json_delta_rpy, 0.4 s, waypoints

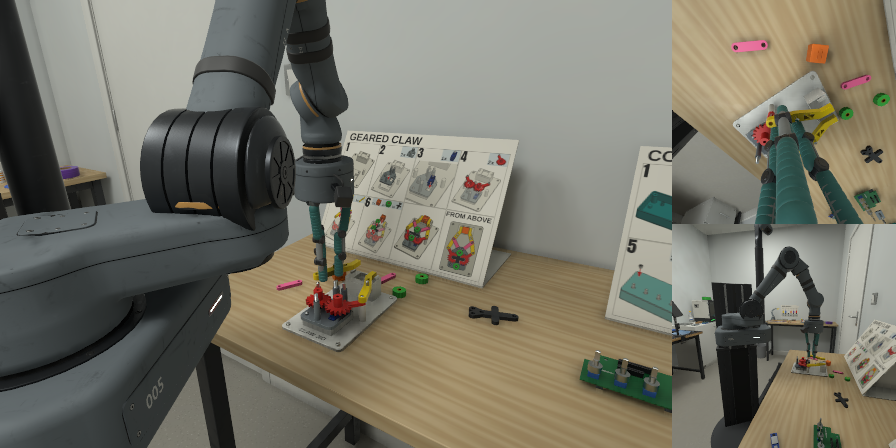R 242 402 74, 0 1 -100, 37 93 1, 22. Base. Camera 324 -262 399, -9 94 -34, 100 8 -4

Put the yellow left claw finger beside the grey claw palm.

{"arm": {"position": {"x": 0.4, "y": -0.3, "z": -3.5}, "rotation": {"roll": -0.5, "pitch": 0.1, "yaw": 0.5}, "grip": 0.08}}
